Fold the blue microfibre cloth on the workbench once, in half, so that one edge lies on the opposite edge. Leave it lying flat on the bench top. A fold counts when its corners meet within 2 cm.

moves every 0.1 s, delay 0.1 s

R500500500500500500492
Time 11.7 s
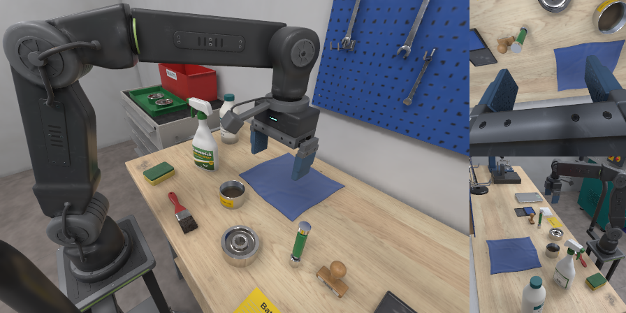C534 R519560332500600500438500579094

R504504505
R511511513500500500483
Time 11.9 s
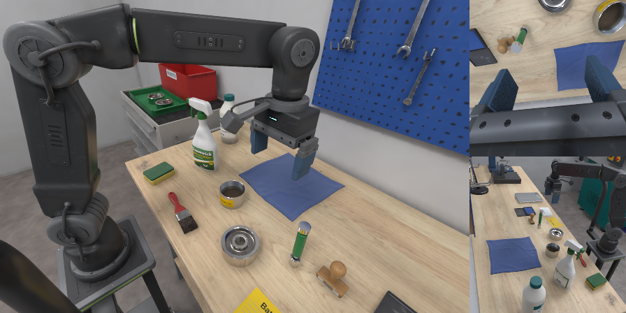C534 R520561333500600500438500579086

R518520521500501500500
R522526525500501500486
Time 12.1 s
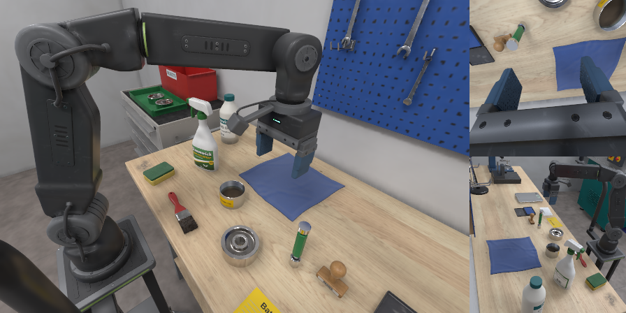C534 R523564337500600500439500579077

R524531526
R523533526500501500490
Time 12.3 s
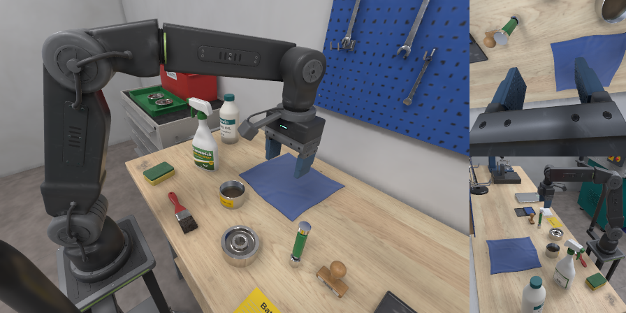C534 R528570342500600500439500579068

R521536524
R519538522500501499490
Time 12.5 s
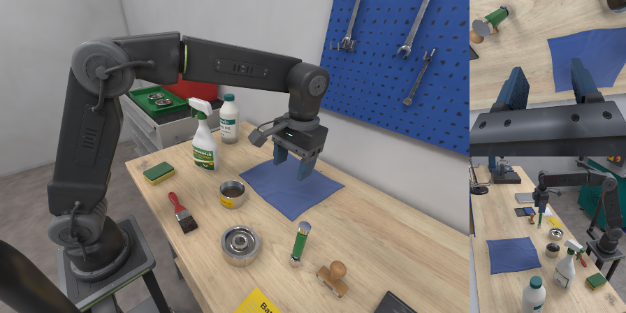C534 R533578347499600500440500580058

R517541519
R514543515501501500490
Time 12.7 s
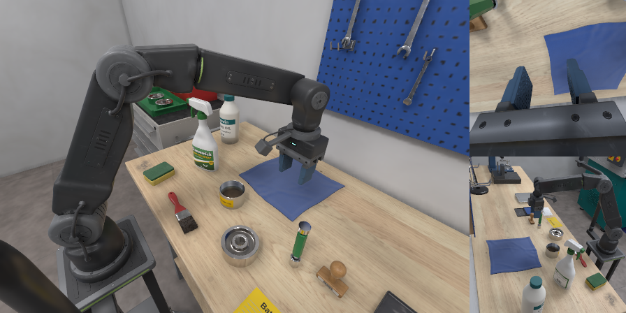C534 R537589352500600500440500580045

R510543512
R507541509500501500493
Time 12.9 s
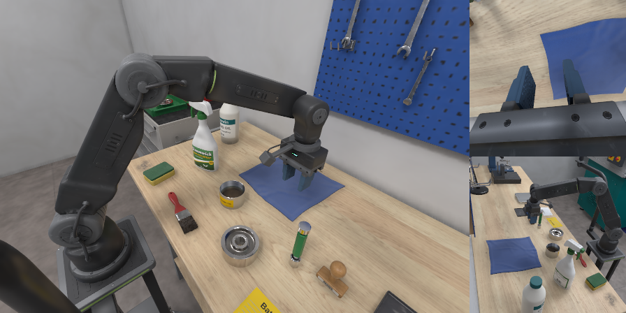C534 R539598355499600500441499581035

R504536505
R502530502
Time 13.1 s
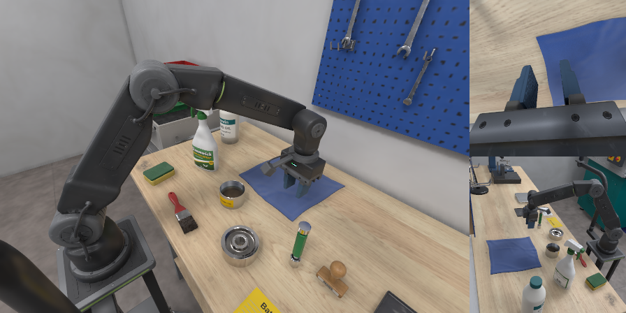C534 R540605356500600500441500581033

R501520501
hold
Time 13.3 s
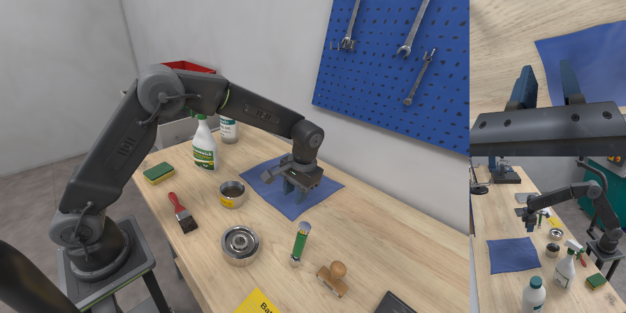C534 R540609356500600500441500581033

hold
hold
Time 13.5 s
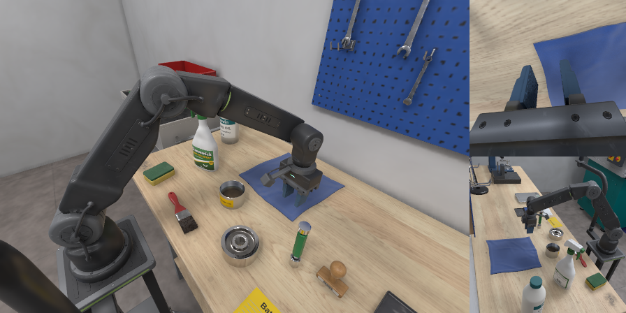C534 R540609356500600500441500581033

hold
R499513500
R499526500
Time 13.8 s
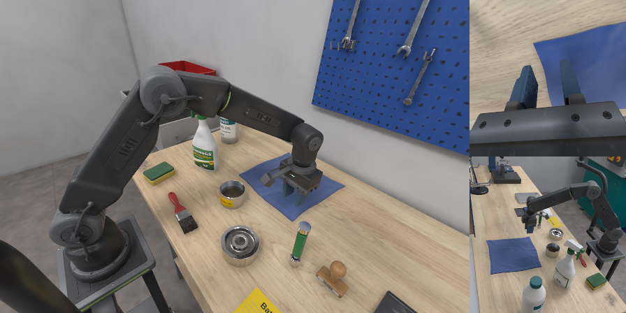C534 R540611356500600500441500581033

R498532500500501500500
R499529500
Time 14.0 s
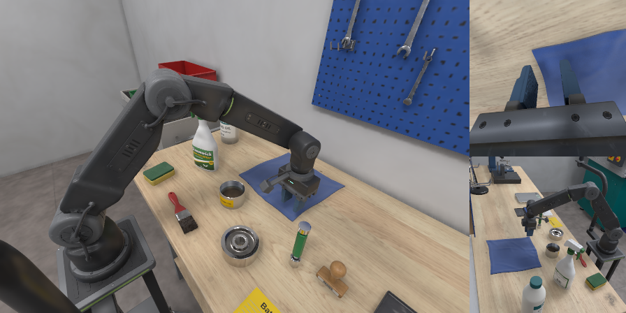C534 R539619356500600500442500582033

R500524500
R500518499500500500496
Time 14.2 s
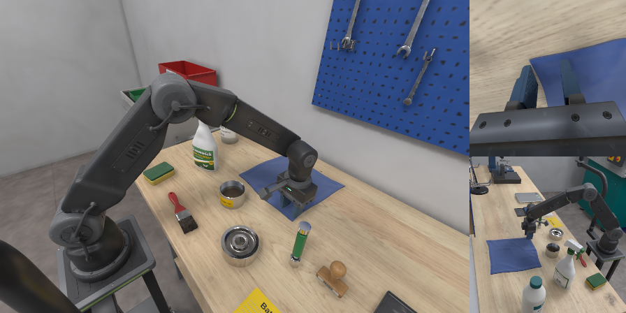C534 R540623356500600500442500582033

R500512499
R500508500500500500486
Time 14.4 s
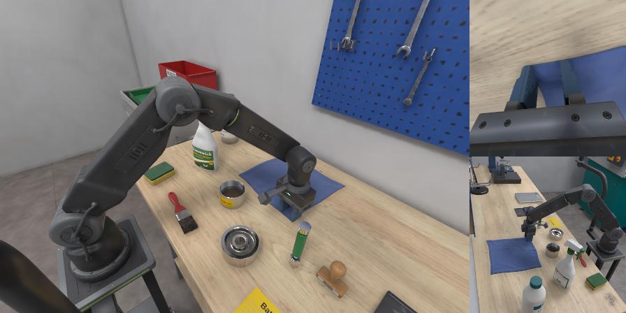C534 R540625356500600500442500582033

R499505501
R497505503500500500490
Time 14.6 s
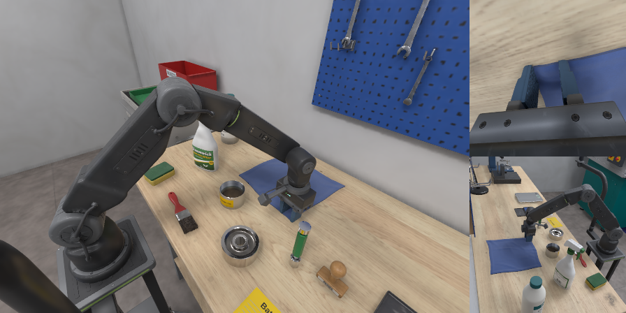C534 R540625356500600500442500581022

R496505504500500500490
R495505505500500501490
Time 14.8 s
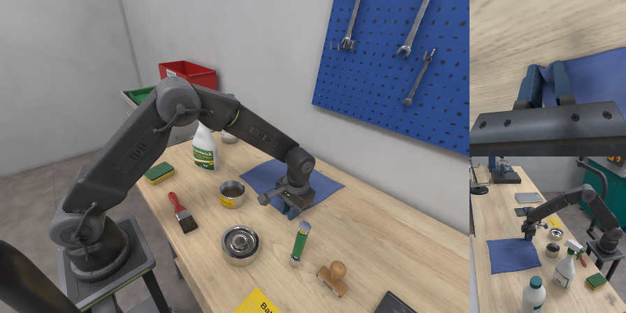C534 R539625357501600501442500582019

R495505505499500501490
R495505505499500501490
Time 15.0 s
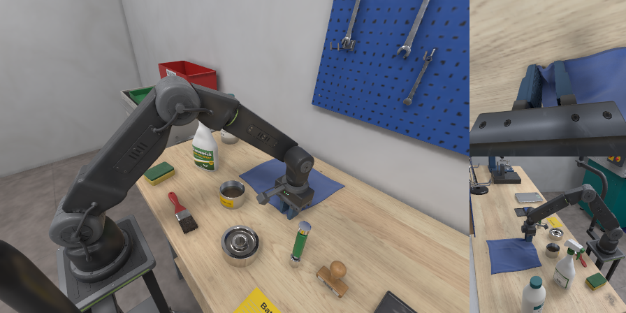C534 R539625358500600500442500582015

R496505503500500501493
R497504502500500501495
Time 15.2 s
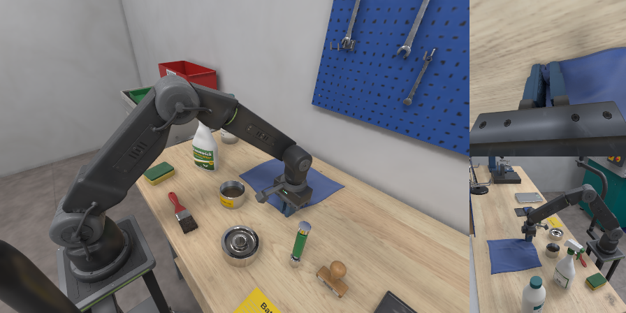C534 R538625358500600500442500582010

R496495503500500501495
R493485506
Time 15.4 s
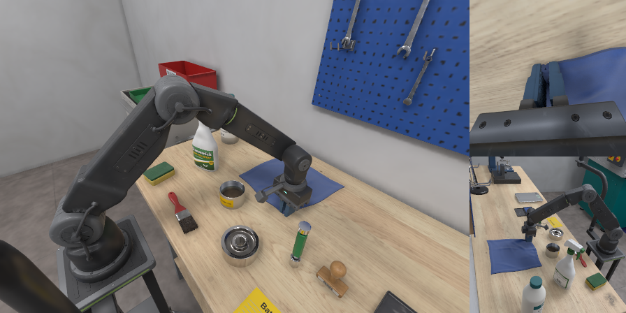C534 R538625359500600500442500582006

R490473512
R487465519
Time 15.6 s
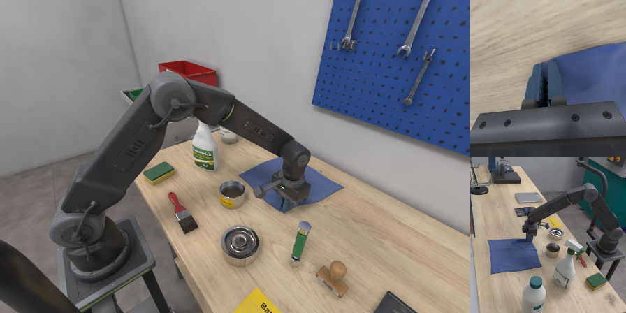C534 R535619361500600500442500582006

R482466524
R479472527
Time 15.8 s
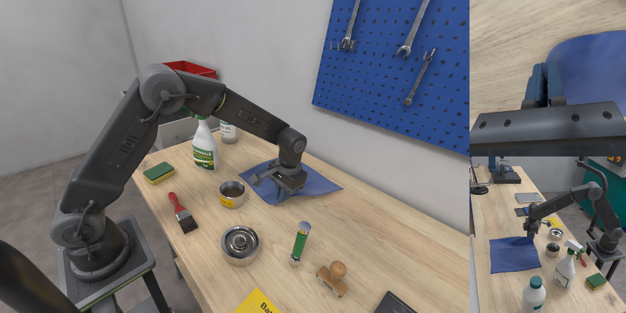C534 R531611367500600500442500582006

R478481528
R480489525
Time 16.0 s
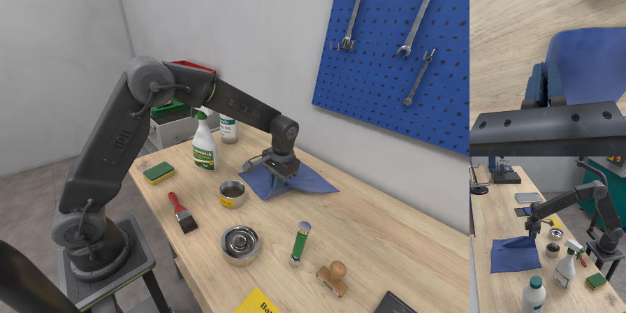C534 R526607373500600500442500582006

R488496515
R496499506
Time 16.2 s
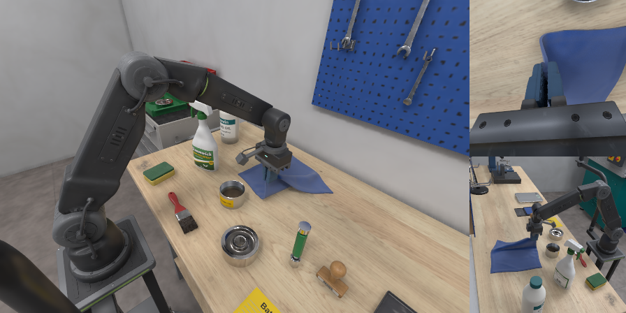C534 R524606376500600500442500582006

hold
hold
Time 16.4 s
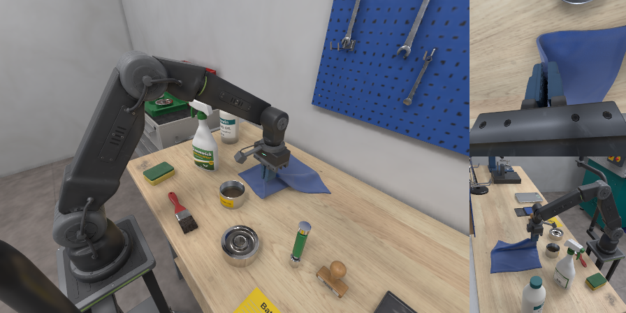C534 R524606376500600500442500582006

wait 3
R493501509
R485503519
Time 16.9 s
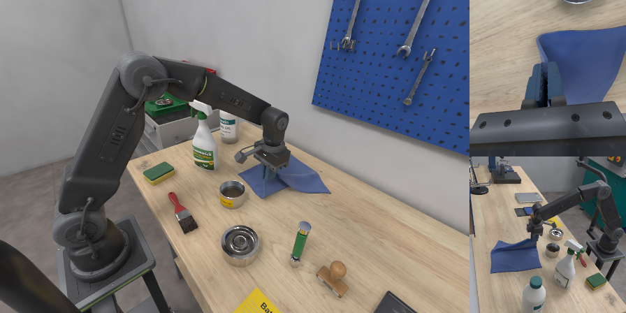C534 R523607377500600500442499582006

R480508527
R478514529
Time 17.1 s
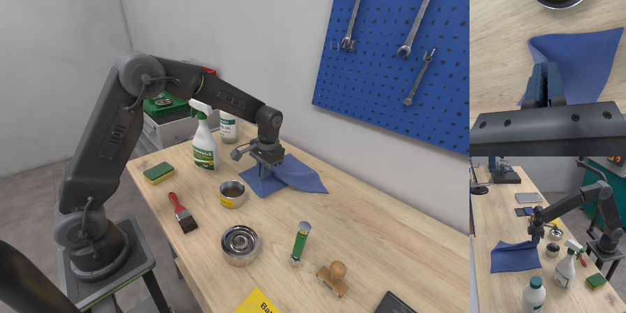C534 R518609384500600500442500582005

R478520529500500500490
R479523527
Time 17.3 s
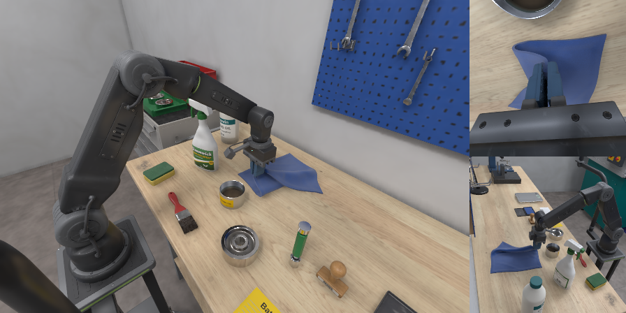C534 R513613390500600500442500582005

R483524522
R487522516
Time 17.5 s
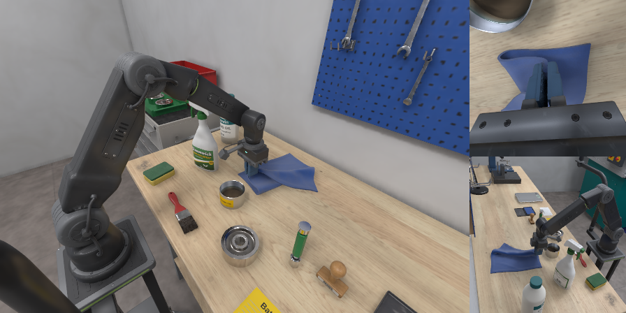C534 R510618395500600500442500582004

R492517511
R495512507500500500511
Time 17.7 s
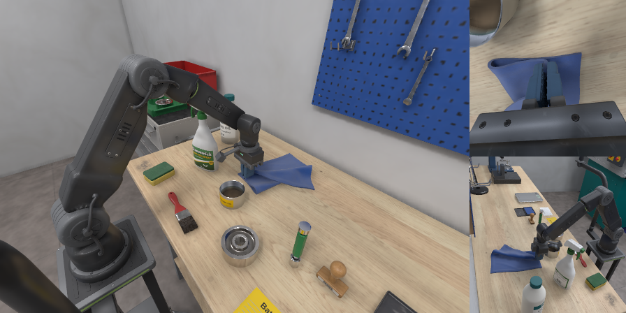C534 R508622397500600500442500582004

R497506504
hold
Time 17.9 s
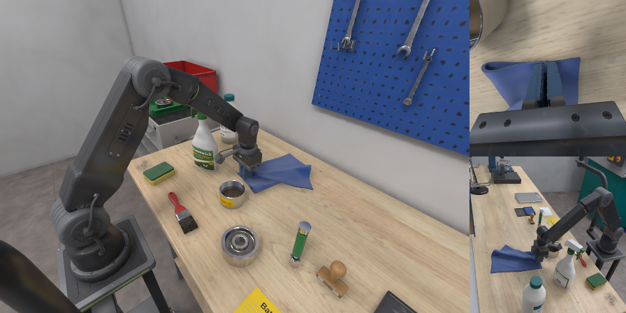C534 R508623397500600500442500582004

hold
hold
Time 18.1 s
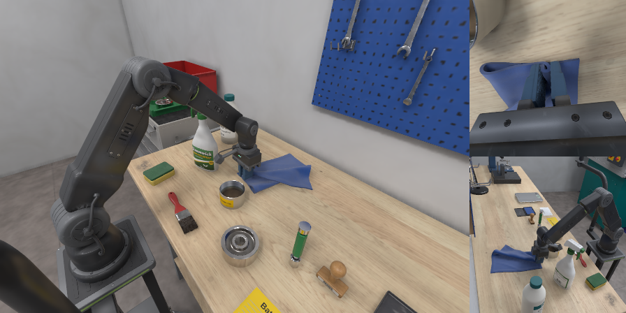C534 R508623397500600500442500582015

hold
R500499500500500500518
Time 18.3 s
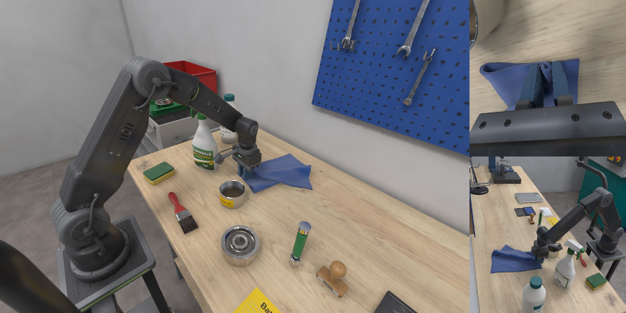C534 R508623397500600500442500582020

R498497503
R496493506500500500510
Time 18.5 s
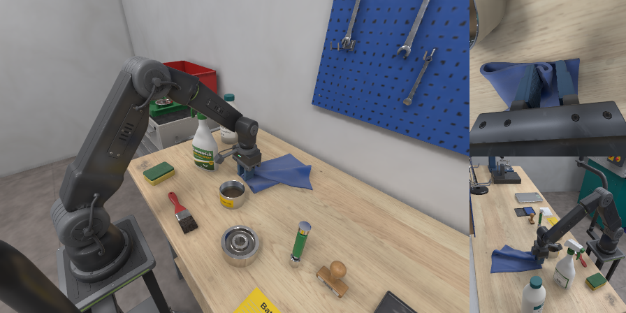C534 R507622398500600500442500582034

R498485506
R503477504500501500500
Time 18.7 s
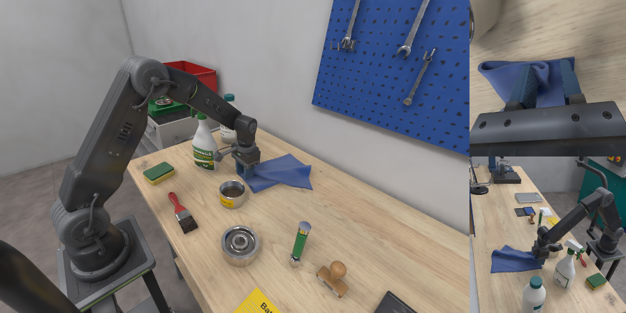C534 R507619399500600500442500582034

R515471501501502500500
R526469497500503500504
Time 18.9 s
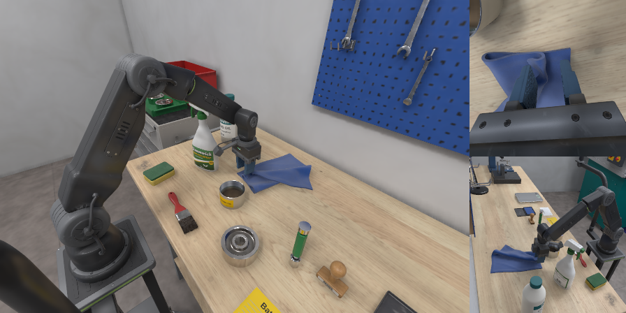C534 R509613399500600500443500582034

R537473494500503500500
R543481492500502500500
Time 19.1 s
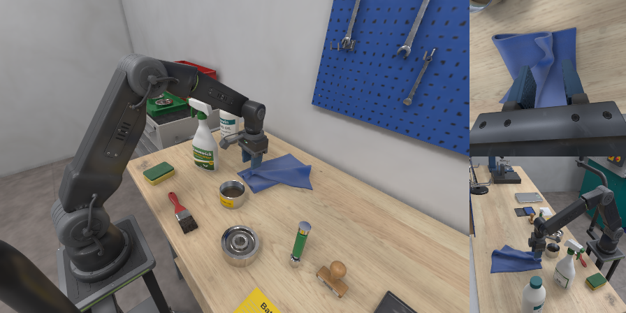C534 R519606398500600500446500584038

R546488491500502500500
R547492490500503500504
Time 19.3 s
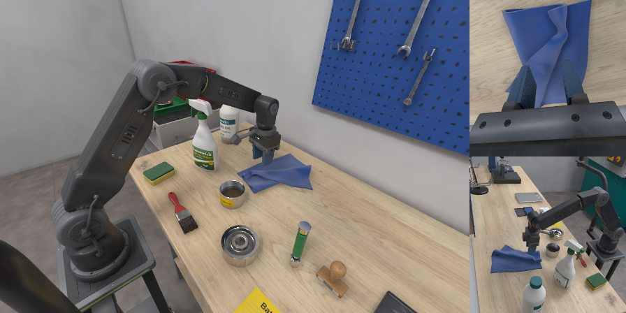C534 R529604396500600500447500585042

R548496490500503500500
R549499490500502500500
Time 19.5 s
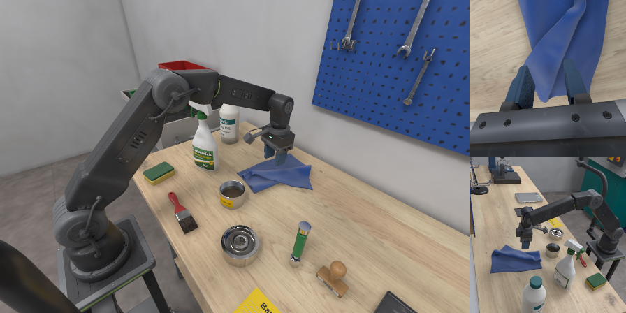C534 R537603394499600500448500586042

R546502491500502499500
R542503492500503499503
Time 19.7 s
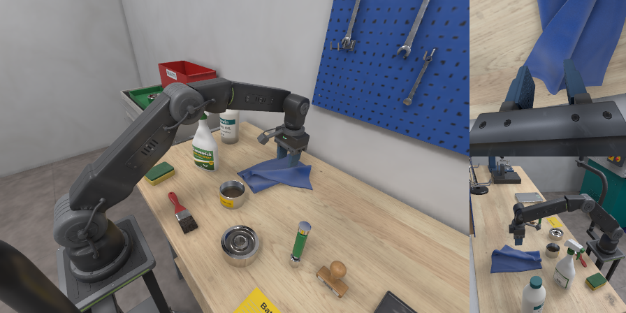C534 R547604392499600500449500586042

R535504494
R527505495500502500500
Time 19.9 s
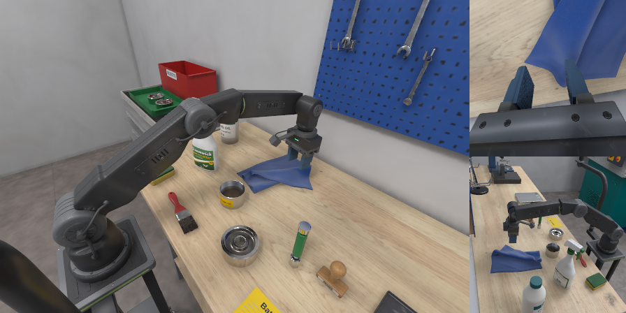C534 R554604391499600500451500587045

R516503497
hold
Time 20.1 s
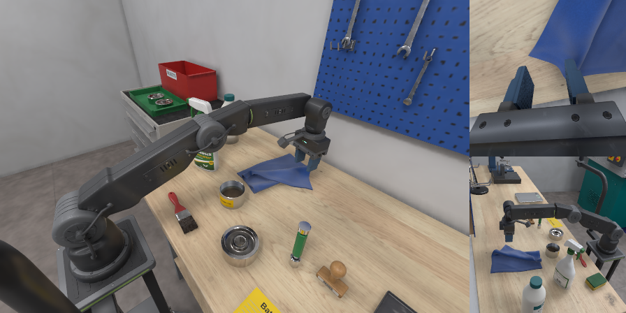C534 R563607393499600500452500588045

hold
hold
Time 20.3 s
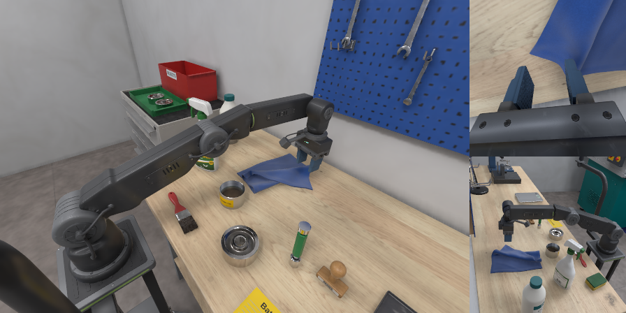C534 R558605390499600500452500588045

R502510501500499499500
R503521502500498499500
R503530502500497500500
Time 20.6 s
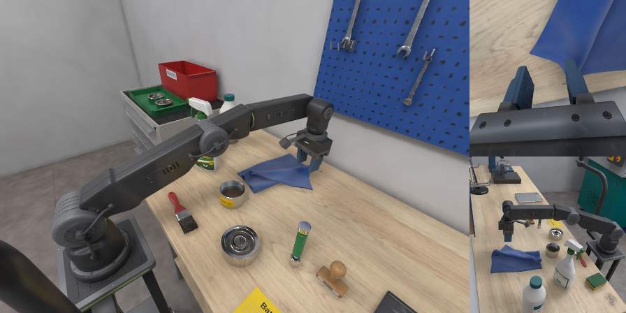C534 R559608390500600500451500587045

R503532502500496500500
R502530501500496500500
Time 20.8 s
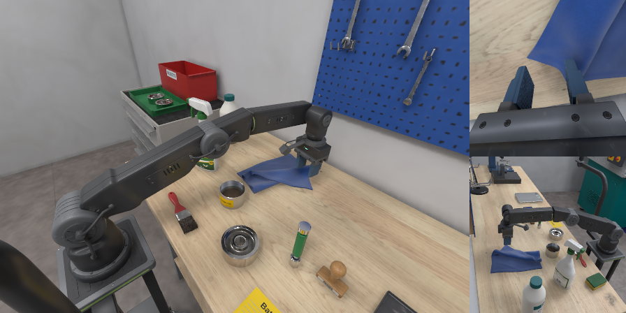C534 R559614391500600500449500586045

R501525501
R500518500500499500500
